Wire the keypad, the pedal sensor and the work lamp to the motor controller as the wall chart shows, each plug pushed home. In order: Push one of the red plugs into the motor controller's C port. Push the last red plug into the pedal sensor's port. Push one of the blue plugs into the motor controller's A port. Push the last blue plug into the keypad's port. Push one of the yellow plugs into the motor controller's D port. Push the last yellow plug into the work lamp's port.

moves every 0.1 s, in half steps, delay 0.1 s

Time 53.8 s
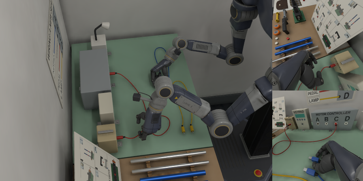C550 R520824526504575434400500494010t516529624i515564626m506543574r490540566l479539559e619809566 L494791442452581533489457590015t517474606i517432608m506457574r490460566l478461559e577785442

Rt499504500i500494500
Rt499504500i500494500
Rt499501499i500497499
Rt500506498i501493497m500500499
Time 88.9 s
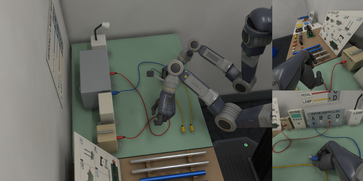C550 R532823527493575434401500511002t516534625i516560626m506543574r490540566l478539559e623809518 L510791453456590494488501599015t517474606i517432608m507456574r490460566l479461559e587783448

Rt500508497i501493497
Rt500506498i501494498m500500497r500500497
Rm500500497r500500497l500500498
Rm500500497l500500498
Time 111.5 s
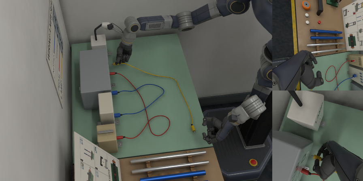C550 R466815554469559425492577564002t518534606i519558608m506545563r490543556l478542551e556779599 L560793441421541545497424564015t517474606i517432608m507456574r490460566l479461559e624809480

R489498501
R497498500
hold
hold
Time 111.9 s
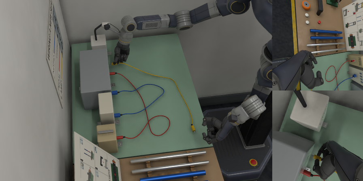C550 R464815554472559425493577563002t518534606i519558608m506545563r490543556l478542551e554777598 L560793441421541545497424564015t517474606i517432608m507456574r490460566l479461559e624809480

hold
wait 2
R499500499
R496500496
R496500496
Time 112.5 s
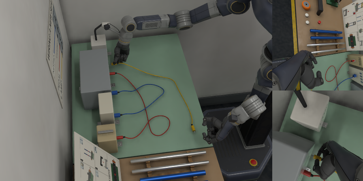C550 R463815554472559425493577563002t518534606i519558608m506545563r490543556l478542551e553777598 L560793441421541545497424564015t517474606i517432608m507456574r490460566l479461559e624809480

R496498499
R496498499
R496498499
R496498499
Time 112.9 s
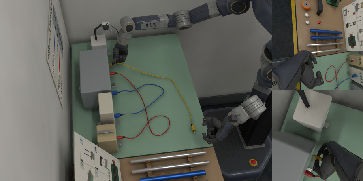C550 R462815553472559425493577563002t518534606i519558608m506545563r490543556l478542551e553776597 L560793441421541545497424564015t517474606i517432608m507456574r490460566l479461559e624809480

R496498499
Rt501505498i501495498
Rt501506497i501494497
Rt501507497i501493496
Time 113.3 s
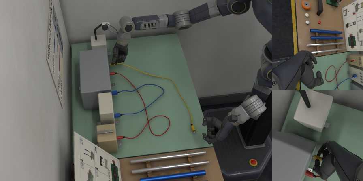C550 R461815553472559425493577563002t517534606i519558608m506545563r490543556l478542551e552776597 L560793441421541545497424564015t517474606i517432608m507456574r490460566l479461559e624809480

Rt502508497i501492496
Rt502511495i502489494
R500498500t503516491i503484490m500500501
R497498500t503517490
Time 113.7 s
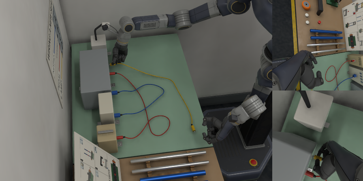C550 R461815553472559425493577563001t517535605i519558607m506545563r490543556l478542551e552776597 L560793441421541545497424564015t517474606i517432608m507456574r490460566l479461559e624809480

R494496500t503518490i503483490
R493494499m500500499
R490494499t504518490
R489496498
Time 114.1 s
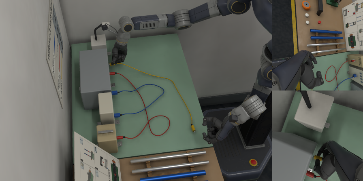C550 R461815553472560425493577563001t516535605i518558608m506545563r490543556l478542551e551775596 L560793441421541545497424564015t517474606i517432608m507456574r490460566l479461559e624809480

R486496498
R483494498
R481494497500500503500
R483494498
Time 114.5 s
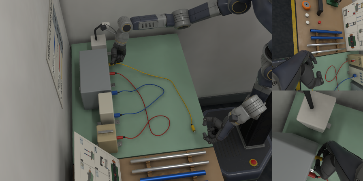C550 R459815553472560425493577563001t515535605i518558608m506545562r490543556l478542551e550773595 L560793441421541545497424564015t517474606i517432608m507456574r490460566l479461559e624809480

hold
hold
hold
R494492500
R501492501t504514493i503486492
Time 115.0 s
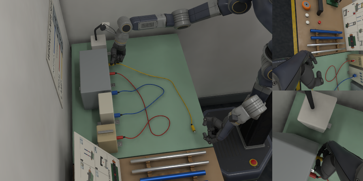C550 R459815553472560425493577564001t515535605i518558608m506545562r490543556l478542551e550773594 L560793441421541545497424564015t517474606i517432608m507456574r490460566l479461559e624809480

R503494503t501505498i501495498
R504494501t499499500i500501500
Rt499498500i500502500
R504492504t500496501i500503499
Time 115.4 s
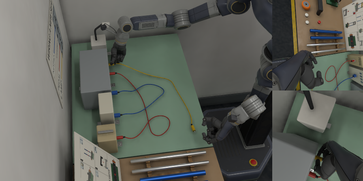C550 R459814553471559425492577564003t515535606i518560609m506545562r490543556l478542551e551774596 L559793441421541545497424564015t517474606i517432608m507456574r490460566l479461559e624809480

R507478522t500495501i500503499
R514462542t501493500i499509499m500499505r500498504l500499504
R531448543t502495500i499507500m500499506r500499503l500499503e512498540
R548438537m500500506r500498507l501498506
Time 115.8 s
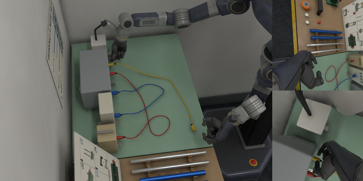C550 R461808559471559425492577564012t515528606i518566607m506544565r490542558l478541553e553774601 L560793440421541545497424564015t517474606i517432608m507456574r490460566l479461559e625809480

R557434526m500500506r500500504l500499503
R559438518t501499500m500500506r500500504l500500503
R552450514r500500502l500500502
R539462510r500500502
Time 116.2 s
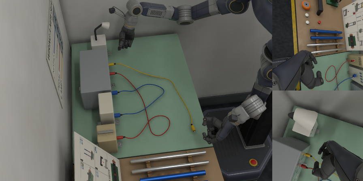C550 R473795565471559425492577564015t517526606i517568608m506544573r490541563l478540557e558777608 L560793441421541545497424564015t517474606i517432608m507456574r490460566l479461559e625809480

R520478504m500500501
R507492501r500500502l500500501
Rr500499501
Rr500499501
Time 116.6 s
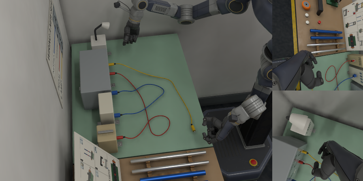C550 R477791566471559425492577564015t517526606i517568608m506544574r490541565l478540559e558777609 L560793441421541545497424564015t517474606i517432608m507456574r490460566l479461559e625809480

L504498498501498501500
L505498497509488505500
Rl501499501 L509500492516478512500
L516500482524470516500
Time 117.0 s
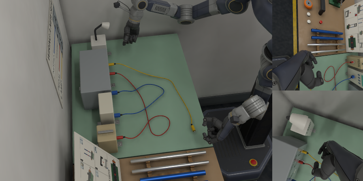C550 R477791566472559425492577563015t517526606i517568608m506544574r490540566l478540559e558777609 L560792440417537542495421561015t517474606i517432608m507456574r490460566l479461559e628809479

L521500470529464518500
L523504462529460518500
L524506457528460517500
L524504455528460517500
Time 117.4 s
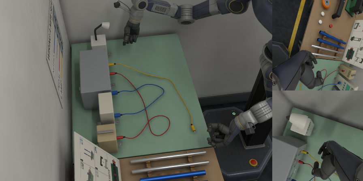C550 R477791566471559425492577564015t517526606i517568608m506544574r490540566l479539560e558777609 L564793432404519523492409541015t517474606i517432608m507456574r490460566l479461559e649806479

L524504455528458517500
L521504465526458515500
L516504476525462514500
L511502488520470510500
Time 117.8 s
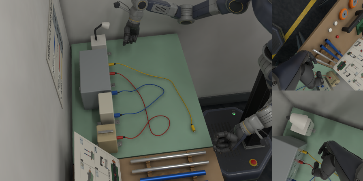C550 R477791566471559425492577564015t517526606i517568608m506544574r490540566l479539560e558777609 L568793423400505494494402518015t517474606i517432608m507456574r490460566l479461559e656803485

L505500494515478508500
L503498497507488504500
hold
hold
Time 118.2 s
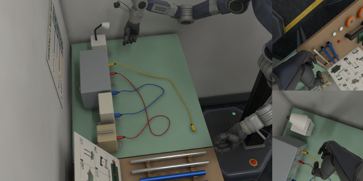C550 R477791566471559425492577564015t517526606i517568608m506544574r490540566l479539560e558777609 L569793421402502480497400508015t517474606i517432608m507456574r490460566l479461559e658801488

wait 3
L501502499
hold
L503500500
hold
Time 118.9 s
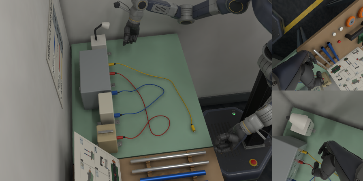C550 R477791566471559425492577564015t517526606i517568608m506544574r490540566l479539560e558777609 L569793421402502481497400508015t517474606i517432608m507456574r490460566l479461559e658801488

hold
R503500497501498501500
R506508478506492502500
R511520445510482506500
R518532407518468510500
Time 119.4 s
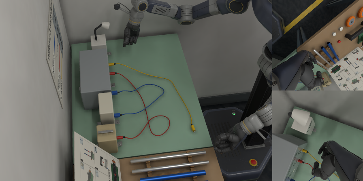C550 R477793562474561425488575565015t517526606i517568608m506544574r490540566l479539560e558777608 L569793421402502481497400508015t517474606i517432608m507456574r490460566l479461559e658801488

R532542373525456517500e495524448
R550548347530444524500e500532433
R574552325531434528500e507534429
R599548313530426532500e512536426
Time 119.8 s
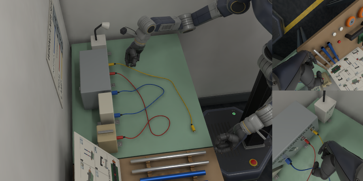C550 R489805528494575434447553566015t517526606i517568608m506544574r490540566l479539560e558784593 L569793421402502481496400508015t517474606i517432608m507456574r490460566l479461559e658801488

R624542311526420537500e521536425 Le504500496
R648536318522416538500e530536430
R663528337517418539500e534532437
R667518362512426535500e536530447
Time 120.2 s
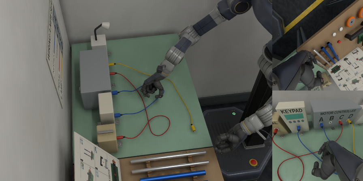C550 R516813493507585448409526531015t517526606i517568608m506544574r490540566l479539560e561790581 L569793421402502481497400508015t517474606i517432608m507456574r490460566l479461559e659801488

R661510391508434531500e536524457
R640506421503444527500e531520471 L501498501
R609502449500458518500e524516482
R571500472499476510500
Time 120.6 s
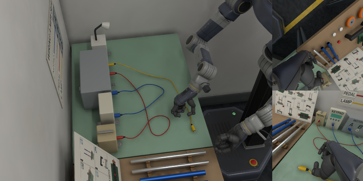C550 R551815470509590458402502482015t517526606i517568608m506544574r490540566l479539560e570796570 L569793421402502481497400508015t517474606i517432608m507456574r490460566l479461559e659801488

R531500490499490504500
R507500498
hold
hold
